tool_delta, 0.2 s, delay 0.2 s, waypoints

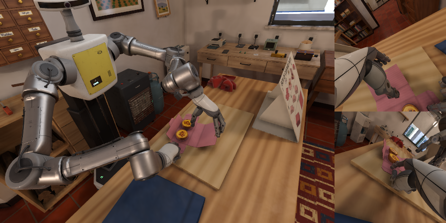R -30 581 407, 13 97 19, 55 -23 80, 0, tips 27 86 102, 32 126 128, 5 44 71, -11 41 63. L 114 461 471, -13 99 -3, -90 -10 43, 94, tips 11 -2 135, 25 -113 135, 7 -113 135, -11 -113 131. Base. Camera 581, -5 61 79, 100 8 0

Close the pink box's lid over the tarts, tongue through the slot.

R501491519510500500500t500500500i495464509m501500500r500500500 L500498501500500500481t503481499i500500500m500500500r500500500 B500501500
